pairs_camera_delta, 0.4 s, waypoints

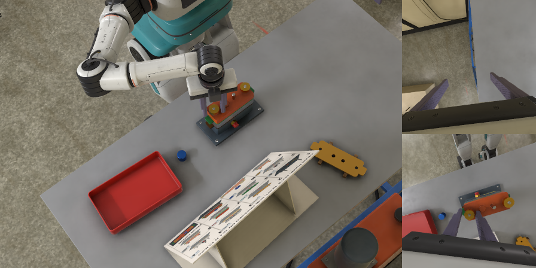R 36 -71 1723, 5 43 90, 98 -20 4, 41. L 595 -454 1854, 6 43 90, -76 61 -24, 128. Base. Camera 2562, -6 -43 -90

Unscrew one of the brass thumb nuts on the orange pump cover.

R: position x=+1 y=-1 z=+0 rotation rx=+2.4 ry=+21.6 rz=+44.0 | L: position x=+0 y=+0 z=+0 | base forward=+0 left=+0 turn_left=+0.0
